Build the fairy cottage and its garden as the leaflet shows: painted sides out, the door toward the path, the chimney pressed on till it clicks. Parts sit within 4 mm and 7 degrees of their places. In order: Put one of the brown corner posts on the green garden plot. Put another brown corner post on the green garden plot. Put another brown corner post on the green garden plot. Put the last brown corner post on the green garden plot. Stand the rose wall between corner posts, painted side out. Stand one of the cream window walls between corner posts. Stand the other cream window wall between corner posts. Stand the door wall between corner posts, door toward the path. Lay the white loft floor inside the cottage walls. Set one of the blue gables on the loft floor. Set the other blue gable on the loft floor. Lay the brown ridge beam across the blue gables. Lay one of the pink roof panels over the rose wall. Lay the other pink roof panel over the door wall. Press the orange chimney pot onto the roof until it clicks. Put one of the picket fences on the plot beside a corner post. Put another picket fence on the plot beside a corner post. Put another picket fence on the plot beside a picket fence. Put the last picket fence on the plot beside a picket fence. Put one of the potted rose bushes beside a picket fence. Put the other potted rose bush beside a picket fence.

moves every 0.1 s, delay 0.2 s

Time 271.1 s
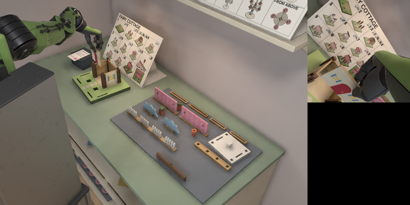C540 R426699598517595473577505564001t514537625i523554625m506552625r489543556e406635522

hold
R500501499
R500506499e501508500
R499511500e501513500
R499511500e501513500
hold
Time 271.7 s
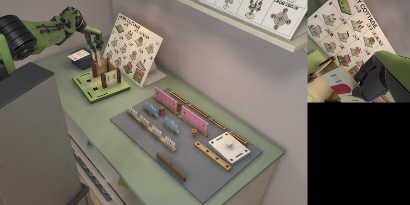C540 R426700597517595473577504563001t514537625i523554625m506552625r489543556e406636522

hold
hold
hold
hold
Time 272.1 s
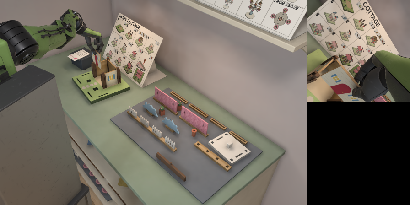C540 R426702598517595473577504563001t514537625i523554625m506552625r489543556e406639522

hold
R500501500
R500502499501500500500
R500503499
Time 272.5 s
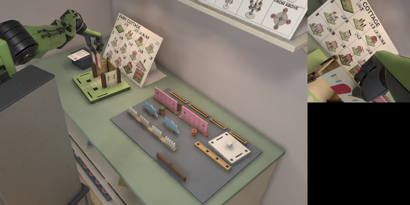C540 R426702598517595473577504563001t514537625i523554625m506552625r489543556e406639522

R500504499
R500504500
R500504500
R500504499501500500500
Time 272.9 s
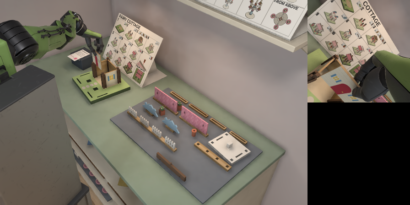C540 R426704597517595473577504563001t514537625i523554625m506552625r489543556e406640522

R500504499
R500504499
R500504499
R500502500
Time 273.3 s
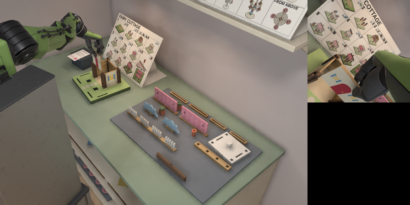C540 R426706597517595474577503564001t514537625i523554625m506552625r489543556e406640522

hold
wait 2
R500500500
R499502500500499500500
R499503500
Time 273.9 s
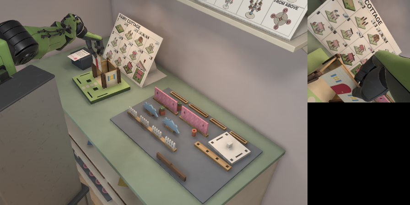C540 R426707597517595474577503564001t514537625i523554625m506552625r489543556e406640521

R500504499501500500500
R500505499
R500505499
R500504499
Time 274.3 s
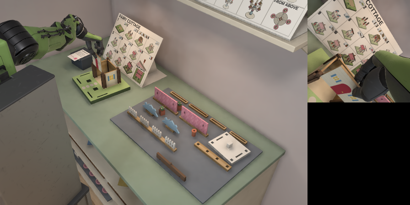C540 R426708597517595475577503564001t514537625i523554625m506552625r489543556e405641521

hold
R500501500500500501500
hold
hold
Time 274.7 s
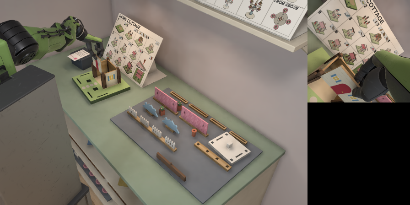C540 R426710597517595476577503564001t514537625i523554625m506552625r489543556e405642521

hold
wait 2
R500501500
R500507500e500508500
R500516500e500517500
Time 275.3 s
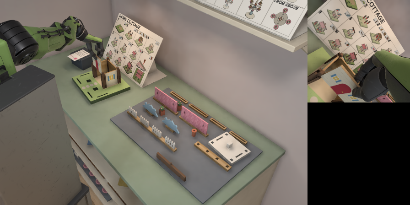C540 R426710597516596476577503564001t514537625i523554625m506552625r489543556e405641521

R500524500e500523500
R500527501e499524499
R499528500m500489493e499524499
R499526500e500524499
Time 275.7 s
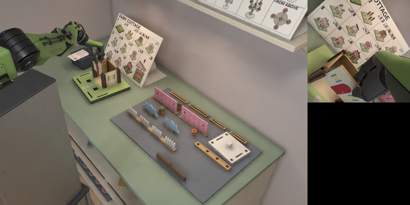C540 R426718597516596476576503564001t514537625i523554625m506552625r489543556e405647521

R500523500e500523500
R500520501m497491495e501522500
R500514501e501519501
hold
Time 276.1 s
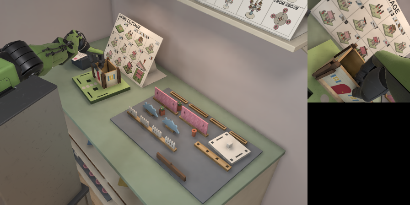C540 R426729597516596476576503564001t514536625i523553625m509551624r489543556e405657521

hold
R500499499
Rt500517494i499495498m497490495
hold
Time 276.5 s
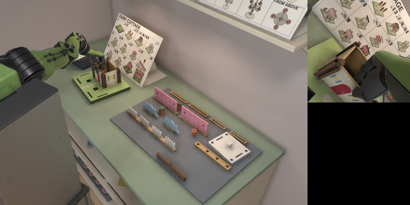C540 R426731597516596476577503564001t514536625i523554625m508552625r489543556e405662521

Rt500513496i500496499m499492496
Rt500504499i500498499m501497498
Rt500499500i500501500m501500500
Rt500498500i499502500m501502500
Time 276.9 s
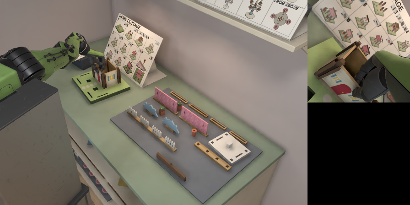C540 R426731597516596476577503564002t514536625i523554626m506552625r489543556e405662521

Rt500497500i500503500m501503500
Rt500496500i500504500m501504500
Rt501494499i500507500m500510500r500498504
Rt501497499i500506500r500499505
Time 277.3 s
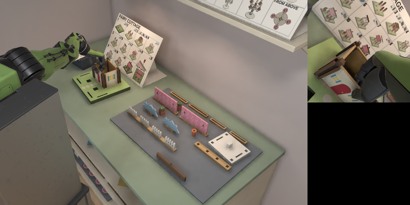C540 R426731597516596476577503564008t514533625i523557625m508555625r489543556e405662521

Rm499506500r501499505
Ri501502500r501499505
R500499500r500499505
R500494500499500499500
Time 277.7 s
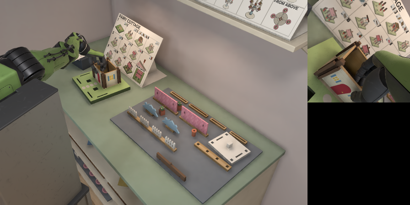C540 R426731597516596476577503564019t515529624i523563625m507564625r490541561e405662521

R499488500t500496500i500505500m499504500
R499482500498501499500t500492500i500509500m499509500
R498478501498500499500
R495474503498497498500
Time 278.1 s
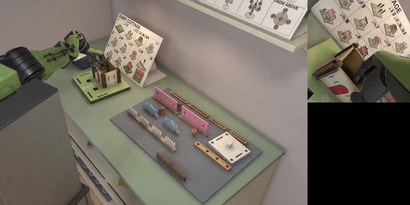C540 R426728597517595474577503564025t515527624i524567625m506567625r490541565e405662521

R491472504498494497500t500498500
R489469504498493497500
R489470503498493497500
R491476501498494498500
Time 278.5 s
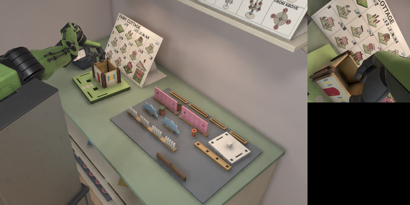C540 R423717599522594473573503568037t515521624i524573625m506573625r490541565e407661522

R494484500498495498500
R497491500
hold
hold
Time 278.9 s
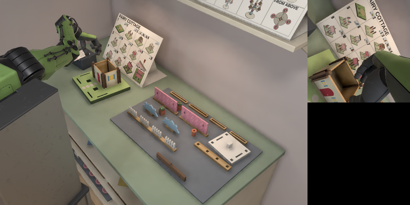C540 R420707599527592473567502574037t515521624i524573625m506573625r490541565e409660522

hold
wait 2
B495500496
B487500490
B477500483
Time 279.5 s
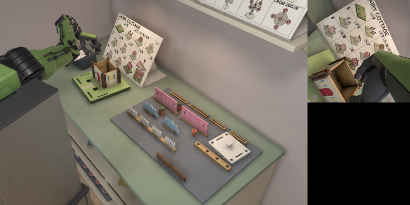C540 R420707599527592472567502574037t515521624i524573625m506573625r490541565e409660522

B467501475
B458501468
R503499499 B451502463
B445502459
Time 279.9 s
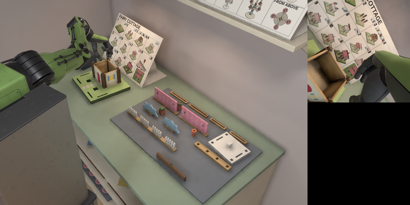C540 R441707591526592471572502570037t515521624i524573625m506573625r490541565e422660516

R501499499 B439502455
B434503453
B431503448
R502499498 B429504447
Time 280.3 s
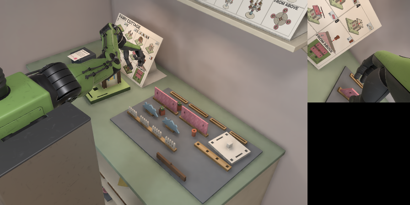C540 R484707570522592468580502560037t515521624i524573625m506573625r490541565e454660498

R500499499 B429504448
B430503449
B433503452
B436503453
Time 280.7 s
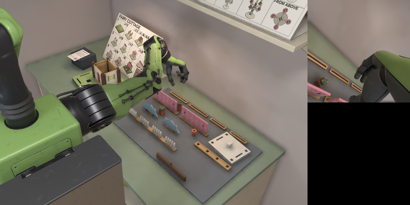C540 R535707534516592465588502547037t515521624i524573625m506573625r490541565e493660469

B442503457
B448502462
R498500501 B455502468
B463501474
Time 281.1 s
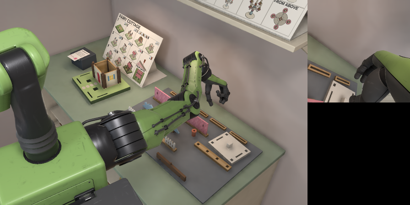C540 R573707498511592463594502534037t515521624i524573625m506573625r490541566e524660438

B473501480
R498500502 B482501487
R497500503
hold
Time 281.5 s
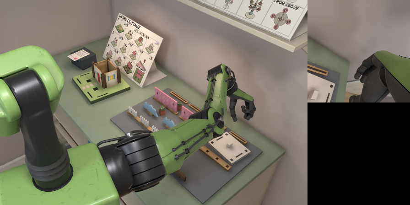C540 R591707476508592463596502528037t515521624i524573625m506573625r490541566e540660417

hold
hold
hold
B500500500
